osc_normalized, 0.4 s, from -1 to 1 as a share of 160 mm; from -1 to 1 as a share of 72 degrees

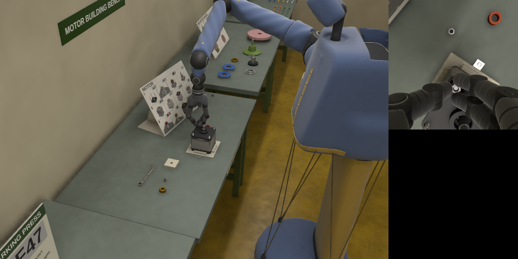R 649 -126 130, 0 0 -100, -95 -32 0, 0, tips 0 -13 177, 15 9 177, -15 8 178. Base. Camera 417 1676 1319, 11 -82 -56, -99 -14 0

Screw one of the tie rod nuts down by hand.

[0.001, -0.016, -0.003, 0.006, 0.001, -0.553, 1.00, 0.000, 0.000, 0.000, 0.000, 0.000, 0.000, 0.000, 0.000, 0.000, 0.000, 0.000, 0.000]
